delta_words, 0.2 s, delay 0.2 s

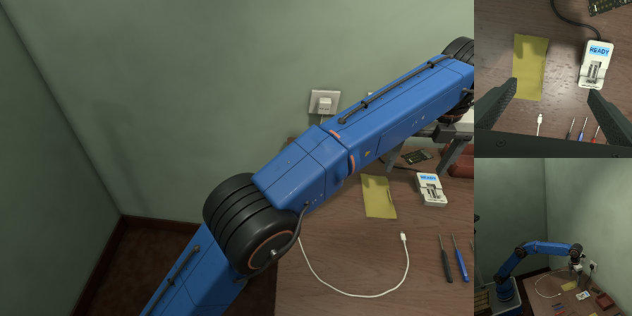R 412 567 501, 1 100 0, 99 -1 -15, 110. Camera 1449, -3 71 70, 100 5 0

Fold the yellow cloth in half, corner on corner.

done
